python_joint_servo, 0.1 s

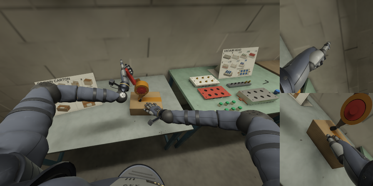R joints 69 29 -111 99 17 -42 75, 503 -23 858, 9 5 -100, 82 56 10, 31, tips 56 104 74, 27 144 96, 4 156 98, -18 145 98, -40 123 85. L joints 75 40 -107 100 -45 -73 -127, 658 137 1192, 67 -60 44, -70 -71 9, 0, tips 67 -94 80, 22 -51 78, 5 -44 72, -11 -41 70, -29 -45 73. Torso joints 801. Base. Head 9 47. Camera 124 11 1513, 68 11 -73, 16 -99 0
right.servo_j([1.198, 0.504, -1.938, 1.724, 0.299, -0.724, 1.314])
right.gripper.move(0.031)
right.move_thumb(0.056, 0.104, 0.074)
right.move_index(0.027, 0.144, 0.096)
right.move_middle(0.004, 0.156, 0.098)
right.move_ring(-0.018, 0.145, 0.098)
right.move_little(-0.040, 0.123, 0.085)
left.servo_j([1.317, 0.699, -1.865, 1.741, -0.782, -1.268, -2.219])
left.gripper.move(0.000)
left.move_thumb(0.067, -0.094, 0.080)
left.move_index(0.022, -0.051, 0.078)
left.move_middle(0.005, -0.044, 0.072)
left.move_ring(-0.011, -0.041, 0.070)
left.move_little(-0.029, -0.045, 0.073)
torso.move(0.801)
base.move(0.000, 0.000, 0.000)
head.move(0.158, 0.820)

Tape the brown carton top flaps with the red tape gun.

right.servo_j([1.209, 0.477, -1.962, 1.679, 0.365, -0.700, 1.287])
right.gripper.move(0.029)
right.move_index(0.027, 0.143, 0.097)
right.move_middle(0.004, 0.153, 0.103)
right.move_ring(-0.018, 0.145, 0.097)
left.servo_j([1.299, 0.749, -1.868, 1.734, -0.825, -1.256, -2.131])
left.move_thumb(0.064, -0.095, 0.080)
left.move_index(0.022, -0.051, 0.076)
left.move_middle(0.005, -0.045, 0.068)
left.move_ring(-0.012, -0.041, 0.066)
left.move_little(-0.029, -0.046, 0.072)
